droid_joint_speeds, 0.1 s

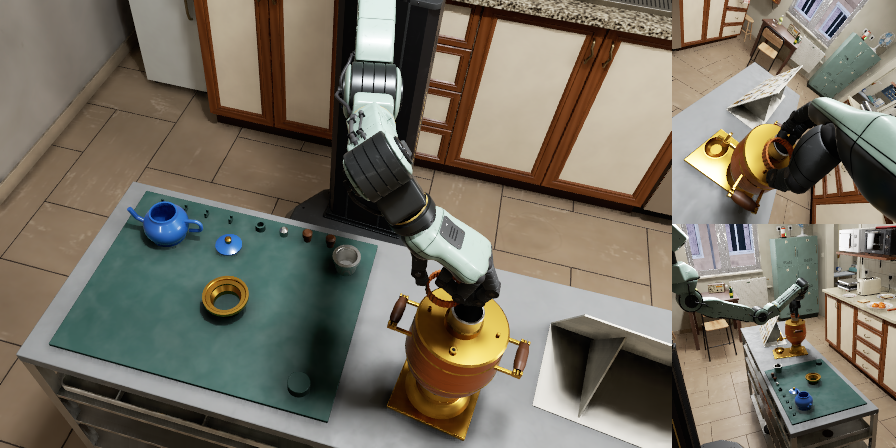R joints -16 60 60 38 -105 -59, 717 318 324, -1 1 -100, -1 100 1, 53, tips 20 18 148, 31 90 150, 8 90 149, -14 51 67. Torso joints 691. Base. Camera 1274 299 1093, -61 -18 -77, -33 94 4

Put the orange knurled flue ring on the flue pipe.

[-0.10, 0.22, -0.52, -0.02, 0.22, -0.22, 0.67, 0.000, 0.000, 0.000, 0.000, 0.000, 0.000, 0.000, 0.000, 0.000, 0.000, 0.000, 0.000, 0.001, 0.000, 0.000, 0.00]
